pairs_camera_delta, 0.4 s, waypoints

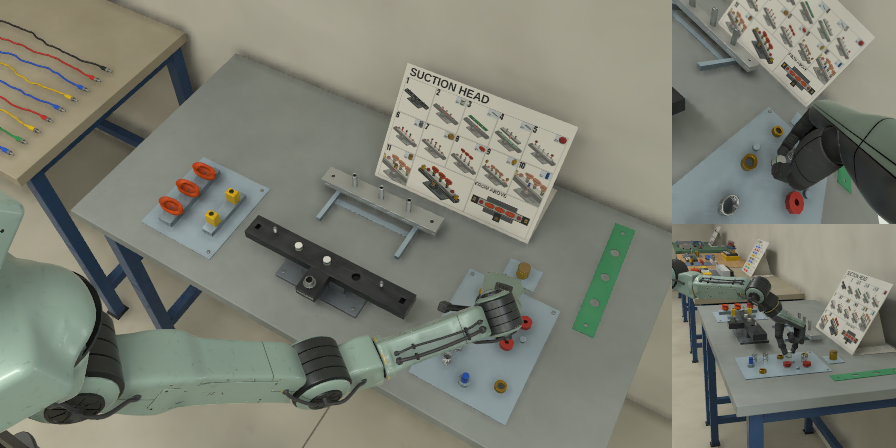R 323 193 1426, 4 58 81, 38 -76 53, 4, tips 19 38 148, 21 70 150, 8 53 83, -13 48 75. Base. Camera 1326, -4 -59 -81

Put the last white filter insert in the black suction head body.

position x=-39 y=-40 z=-35 rotation rx=-0.1 ry=-0.1 rz=+0.7 grip=-4 thumb thumb_x=+1 thumb_y=+12 thumb_z=-4 index index_x=+2 index_y=-12 index_z=-4 middle middle_x=+0 middle_y=+0 middle_z=-5 ring ring_x=+0 ring_y=+1 ring_z=-4
